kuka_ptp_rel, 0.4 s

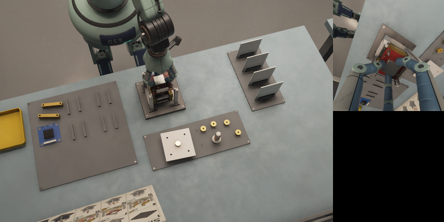R joints -13 10 124 -5 36 16, 369 82 117, 4 -1 -100, 100 0 4, 30, tips 0 -16 145, 23 13 146, -23 13 146. Torso joints 280. Base. Camera 934 -64 1136, -39 12 -91, 29 96 0

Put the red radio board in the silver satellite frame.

PTP_REL {A1 -0.04, A2 1.18, A3 0.36, A4 -0.20, A5 -1.54, A6 0.27}
GRIP(14.4)
